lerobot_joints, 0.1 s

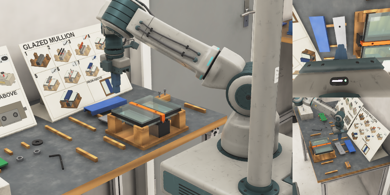R joints -29 62 -61 81 56 69 51, 663 -46 962, 1 0 -100, -100 -2 -1, 0. Torso joints 579. Base. Camera -608 947 1558, 70 -62 -36, -67 -74 -3
{"j1.pos": -28.5, "j2.pos": 62.4, "j3.pos": -60.5, "j4.pos": 80.5, "j5.pos": 55.8, "j6.pos": 69.0, "j7.pos": 50.7, "grip.pos": 0, "t1.pos": 579.4, "forward.pos": 0.0, "left.pos": 0.0, "turn_left.pos": 0.0}

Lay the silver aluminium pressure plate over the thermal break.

{"j1.pos": -28.6, "j2.pos": 62.5, "j3.pos": -60.2, "j4.pos": 81.0, "j5.pos": 55.9, "j6.pos": 68.4, "j7.pos": 49.8, "grip.pos": 36, "t1.pos": 579.4, "forward.pos": 0.0, "left.pos": 0.0, "turn_left.pos": 0.0}
